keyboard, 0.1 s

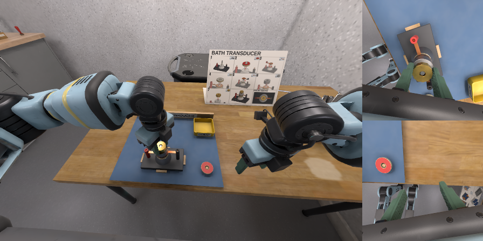R 209 355 149, 0 100 0, 98 0 20, 67. L -71 366 225, 0 100 0, 56 0 83, 36. Base. Camera 476, 0 72 69, 100 0 0

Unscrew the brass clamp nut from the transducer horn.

L> r2 x36
